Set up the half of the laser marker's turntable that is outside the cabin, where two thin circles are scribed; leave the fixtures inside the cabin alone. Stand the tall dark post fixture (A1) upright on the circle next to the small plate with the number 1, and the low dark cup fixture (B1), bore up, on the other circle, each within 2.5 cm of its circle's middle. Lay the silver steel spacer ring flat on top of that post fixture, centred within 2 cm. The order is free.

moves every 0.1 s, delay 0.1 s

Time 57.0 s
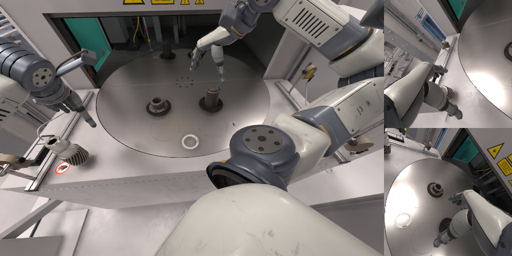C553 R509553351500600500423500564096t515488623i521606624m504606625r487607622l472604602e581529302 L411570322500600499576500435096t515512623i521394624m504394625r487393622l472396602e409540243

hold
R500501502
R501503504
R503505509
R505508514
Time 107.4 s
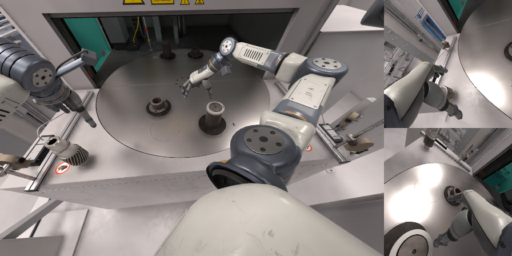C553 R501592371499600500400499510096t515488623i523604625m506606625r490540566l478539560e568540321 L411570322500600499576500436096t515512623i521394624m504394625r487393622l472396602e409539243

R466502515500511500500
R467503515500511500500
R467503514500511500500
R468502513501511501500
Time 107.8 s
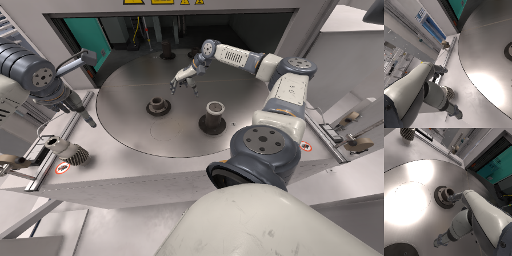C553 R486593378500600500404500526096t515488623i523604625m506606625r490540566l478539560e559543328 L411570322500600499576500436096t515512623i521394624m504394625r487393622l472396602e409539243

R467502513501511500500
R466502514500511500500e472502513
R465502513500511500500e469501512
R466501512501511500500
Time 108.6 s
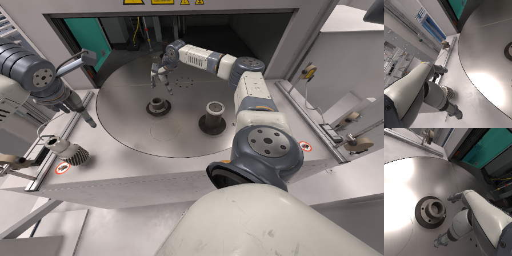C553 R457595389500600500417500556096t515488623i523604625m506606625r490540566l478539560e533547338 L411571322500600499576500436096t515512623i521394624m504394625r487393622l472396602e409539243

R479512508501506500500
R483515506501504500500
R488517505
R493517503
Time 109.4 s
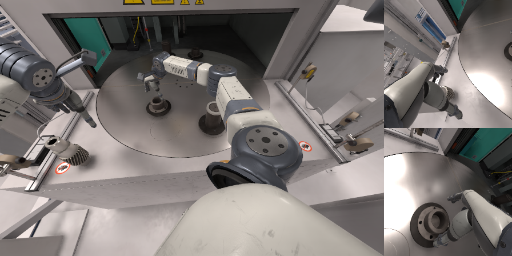C553 R446607394500600500423500564096t515488623i523604625m506606625r490540566l478539560e518553339 L411571322500600499576500436096t515512623i521394624m504394625r487393622l472396602e409539243

hold
hold
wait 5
Rr500499505l501500501
Ri499502499m499500500r499501525l502498514
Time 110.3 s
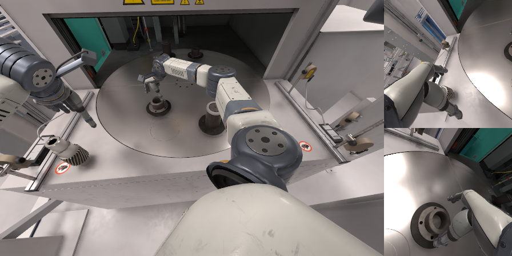C553 R446608394500600500423500564096t515488623i523604625m506606625r490540566l478539560e518553339 L411571322500600499576500436096t515512623i521394624m504394625r487393622l472396602e409539243

Ri498502499m498500500r497527550l499510538
Rm498500500r497560548l493542546
Rr499559528l491562528
Rr500534506l495550506
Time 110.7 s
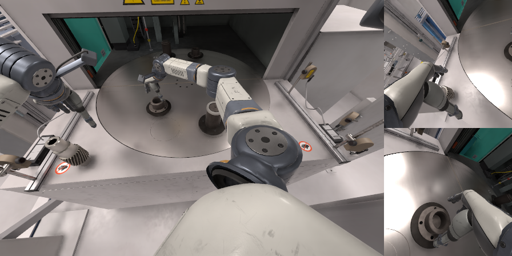C553 R446608394500600500423500564096t515488623i521603625m505606625r488565617l477549600e518553339 L411571322500600499576500436096t515512623i521394624m504394625r487393622l472396602e409539243

Rr500515498l499525494
Rr500509498l500510495
hold
hold
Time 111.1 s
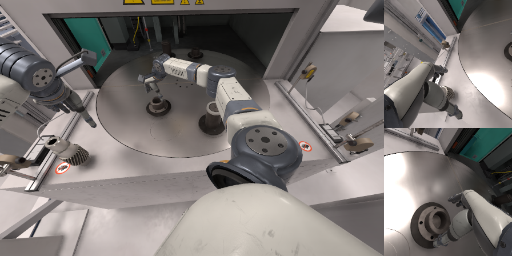C553 R446608394500600500423500564096t515488623i521603625m504606625r487604622l472600604e518553339 L411571322500600499576500436096t515512623i521394624m504394625r487393622l472396602e409539243

Rl500502499
hold
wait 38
R500502500
R501505500
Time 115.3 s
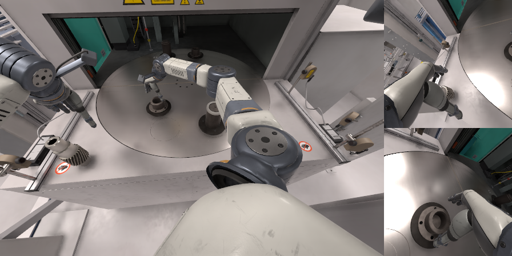C553 R446608394500600500423500564096t515488623i521604625m504606625r488607622l471604602e518553339 L411571322500600499576500436096t515512623i521394624m504394625r487393622l472396602e409539243

R501510501
R501513502
R500516501
R500518501
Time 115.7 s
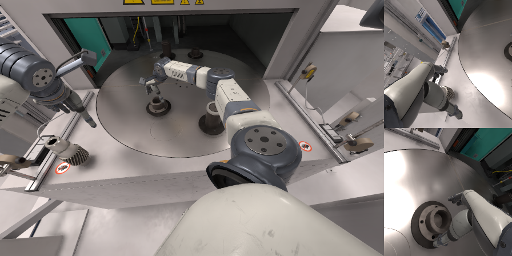C553 R446612395500600500423500564096t515488623i521604625m504606625r488607622l471604602e517555338 L411571322500600499576500436096t515512623i521394624m504394625r487393622l472396602e409539243

R500518501
R501518500
R501517499
R500515499e498503498
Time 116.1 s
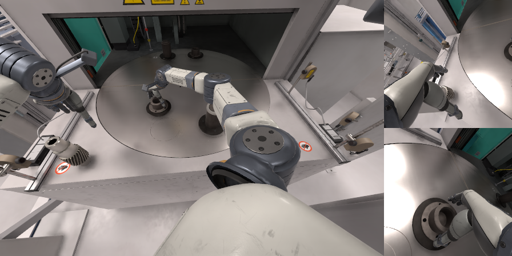C553 R446620395500600500423500564096t515488623i521604625m504606625r488607622l471604602e516558337 L411571322500600499576500436096t515512623i521394624m504394625r487393622l472396602e409539243

R499510499
R500505500
R501503500
hold
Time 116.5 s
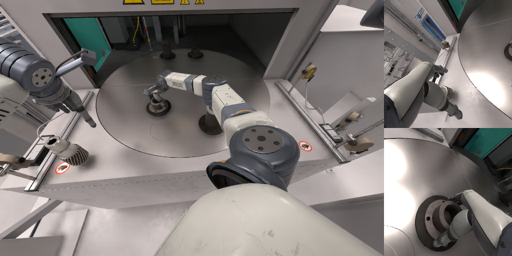C553 R446624394500600500423500564096t515488623i521604625m504606625r488607622l471604602e515559337 L411570322500600499576500436096t515512623i521394624m504394625r487393622l472396602e409539243

hold
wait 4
Rt500511502i500495501m500495500r500495500l501497502
Ri500495501
Rt500509501i500499500m500495500r500495500l500497502
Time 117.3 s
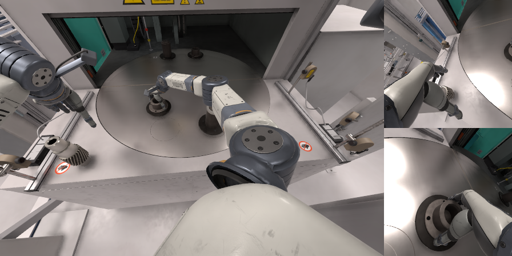C553 R446625395500600500423500564094t515493624i521601626m504604625r488604622l472603603e515560337 L411570322500600499576500436096t515512623i521394624m504394625r487393622l472396602e409539243

Rt500505500i500505499m500495500r500495500l500497501
Rt500504500m500495500r500495500l500497502
R500500500t500505500m500495500r500495500l500495502
Rt500505500m500495500r500495500l500495502
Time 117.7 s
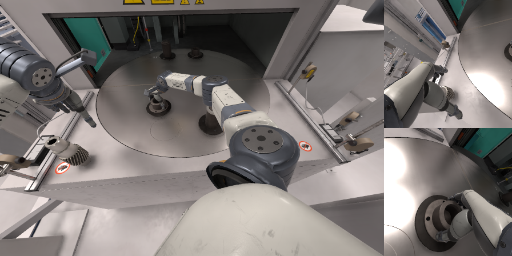C553 R446625395500600500423500564084t515501624i521603625m504597625r488598622l472598606e515560337 L411570322500600499576500436096t515512623i521394624m504394625r487393622l472396602e409539243

Rt500505500m500495500r500495500l500498501
Rt500499500m500495500r500495500l500493502
Rt500499500m500495500r500495500l500490502
Rm500495500r500495500l500494501
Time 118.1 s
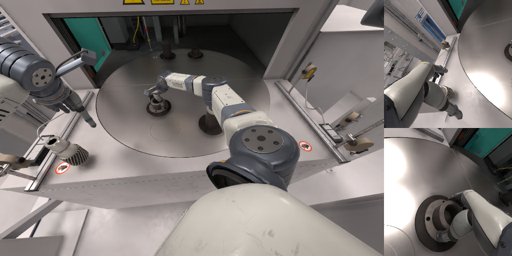C553 R446625395500600500423500564080t515503624i521604625m504591625r488591621l472590608e514560337 L411570322500600499576500436096t515512623i521394624m504394625r487393622l472396602e409539243

Rm500495500r500495500l500494500
Rt500509501i500493502m500498500r500502500l500506499
Rt501528498i499484503m500494499l500507499
Rt503544492i499475503m500489498
Rt503546490i499478502m500486498
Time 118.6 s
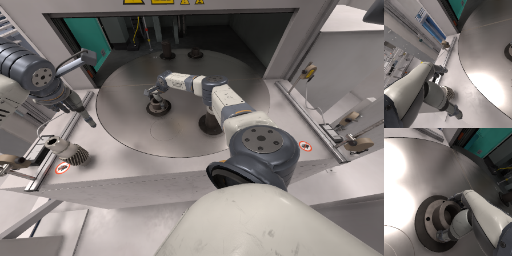C553 R446625394500600500423500564073t515505625i521596627m504590625r488590622l472590608e515560337 L411570322500600499576500436096t515512623i521394624m504394625r487393622l472396602e409539243

Rt503545489i499482500m500481497r500498500l500498501
Ri499482500
hold
Rm501480497
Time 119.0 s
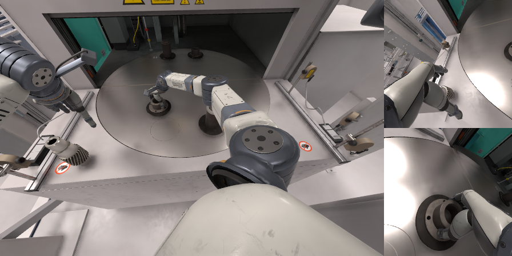C553 R446625394501600500423501564068t515508625i521591627m504591625r488589621l472591609e514560337 L411570322500600499576500436096t515512623i521394624m504394625r487393622l472396602e409539243

hold
R499499501
R499497501
R499494501
R498490502
R498486501
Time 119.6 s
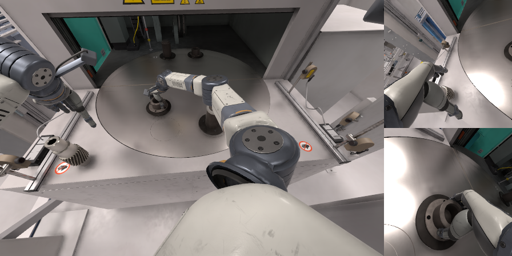C553 R447624394501600500423501564068t515508625i521591627m504591625r488589622l472590609e515559337 L411570322500600499576500436096t515512623i521394624m504394625r487393622l472396602e409539242

R499483500
R501481499
R501483499
R500487500
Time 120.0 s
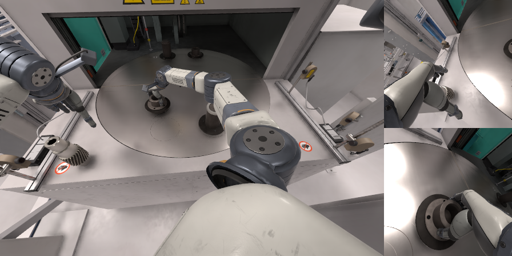C553 R446619394500600500423500564068t516509625i521591627m504591625r488589622l472590609e516557337 L411570322500600499576500436096t515512623i521394624m504394625r487393622l472396602e409539242

R499491500
R499493500
hold
Rt501544488
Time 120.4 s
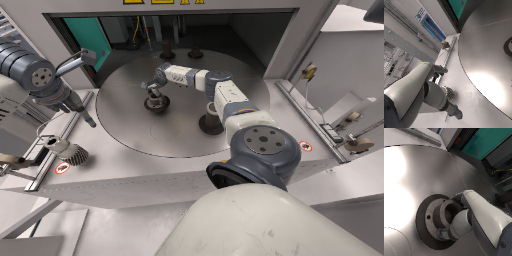C553 R446616394500600500423500564068t516509625i521591627m504591625r488589622l472590609e517556338 L411570322500600499576500436096t515512623i521394624m504394625r487393622l472396602e409539242

hold
hold
R500496499
R500496498
R501496496
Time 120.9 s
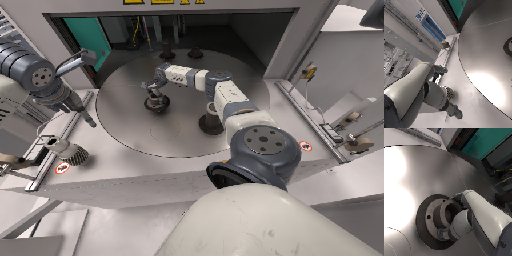C553 R446616394500600500423500564068t515509625i521591627m504591625r488589622l472590609e517556338 L411570322500600499576500436096t515512623i521394624m504394625r487393622l472396602e409539242

R502496493
R503496491
R504496491
R504496489
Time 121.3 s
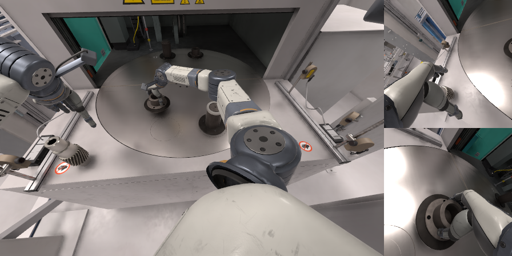C553 R447616392500600500423500564068t515509625i521591627m504591625r488589622l472590609e520556338 L411570322500600499576500436096t515512623i521394624m504394625r487393622l472396602e409539242

R505497487
R505497486
R506497485
R506496485
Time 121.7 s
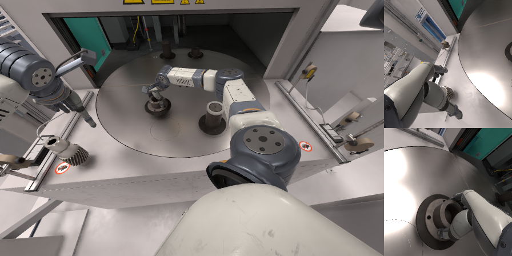C553 R449616387500600500423500564068t515509625i521591627m504591625r488589622l472590609e525555338 L411570322500600499576500436096t515512623i521394624m504394625r487393622l472396602e409539242

R506497484
R506496483
R506496482
R505496483
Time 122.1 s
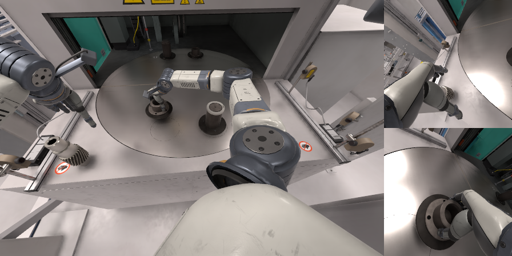C553 R451616380500600500423500564068t515509625i521591627m504591625r488589622l472590609e531554337 L411570322500600499576500436096t515512623i521394624m504394625r487393622l472396602e409539242

R505497483
R506497482e510495499
R506497481e509495499
R507497482e510497498
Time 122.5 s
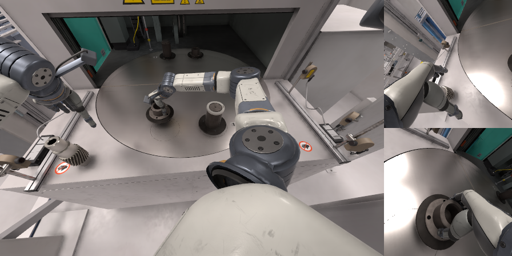C553 R454616372500600500423500564068t514509625i521591627m504591625r488589622l472590609e536553337 L411570322500600499576500436096t515512623i521394624m504394625r487393622l472396602e409539242

R508498482e510497498
R508498483
R507497483
R506497483
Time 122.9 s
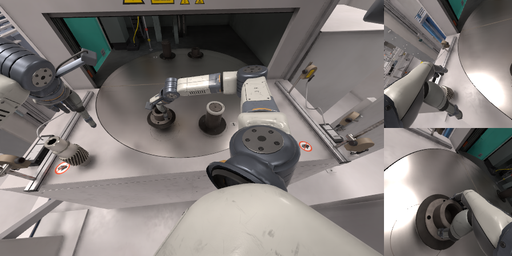C553 R457616364500600500423500564068t515509625i521591627m504591625r488589622l472590609e541552336 L411570322500600499576500436096t515512623i521394624m504394625r487393622l472396602e409539242

R505498483
R505502486
R505506488
R503508491
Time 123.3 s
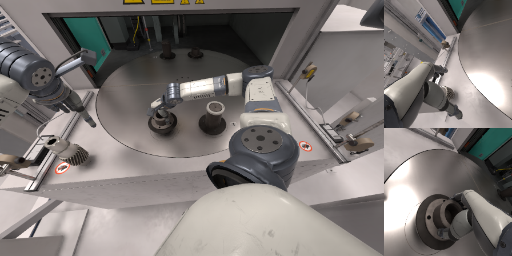C553 R459617358500600500423500564068t515509625i521591627m504591625r488589622l472590609e544552335 L411570322500600499576500436096t515512623i521394624m504394625r487393622l472396602e409539242

R501508493
R500506497
R500505499
R501505500
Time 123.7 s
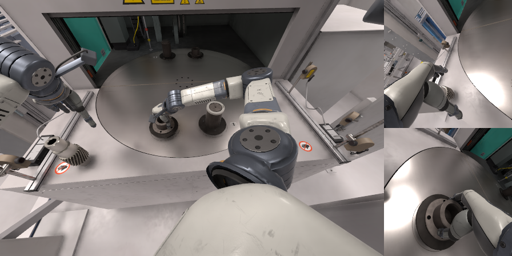C553 R460622355500600500423500564068t515509625i521591627m504591625r488589622l472590609e544553334 L411570322500600499576500436096t515512623i521394624m504394625r487393622l472396602e409539242

R500504499
R500502499
hold
R501499500
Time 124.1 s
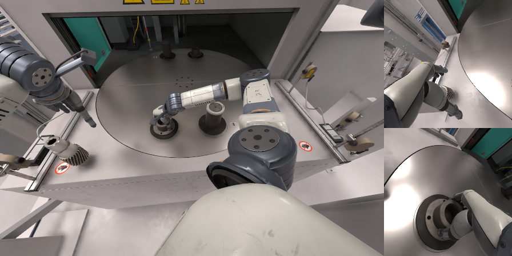C553 R460624355500600500423500564068t514509625i521591627m504591625r488589622l472590609e544554335 L411570322500600499576500436096t515512623i521394624m504394625r487393622l472396602e409539242

hold
hold
R501502500t501533494i500487501m501484499
Rt500512499i500495500m500495500
Rt500499500i500501500m500501500r500501500l500501500
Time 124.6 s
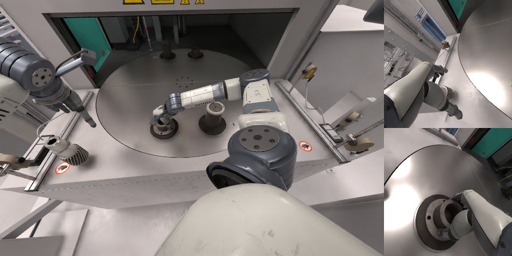C553 R460625355500600500423500564068t514508625i521591627m504591625r488589622l472590609e543554335 L411570322500600499576500436096t515512623i521394624m504394625r487393622l472396602e409539243

Rt500497500i500503501m500503500r500504500l500503499
Rt500496500i500505500m500505500r500506500l500505498
Rt501479498i500508499m500514500r500516500l500513494
Rt501478497i499508498r500512500
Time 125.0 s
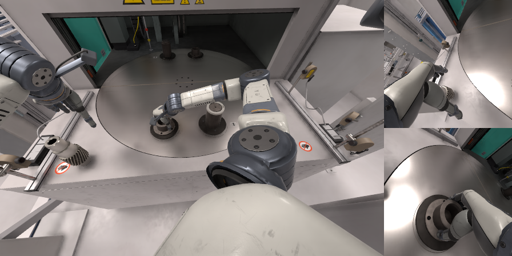C553 R460625355500600500423500564077t514505624i521598627m504595625r488592622l472592608e544554335 L411570322500600499576500436096t515512623i521394624m504394625r487393622l472396602e409539243

Rt501486498i499509497m500508500r500508500
Rt500498500i499506498r500504500l500504498
Ri500504498
Rt500502501
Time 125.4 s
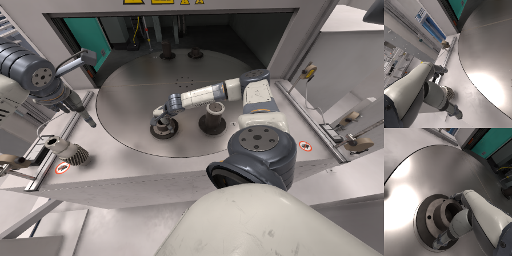C553 R460625355500600500423500564096t515485622i521607624m504607626r488606622l472603603e544554335 L411570322500600499576500436096t515512623i521394624m504394625r487393622l472396602e409539243

Ri500499501m500499500
R500499500i500497501
hold
hold
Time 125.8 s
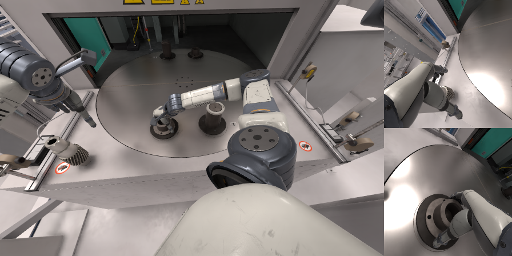C553 R460625355500600500423500564096t515488623i521607623m504606626r488607622l472604602e544554335 L411570322500600499576500436096t515512623i521394624m504394625r487393622l472396602e409539243

hold
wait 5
R500498500
R500495500
R501490501
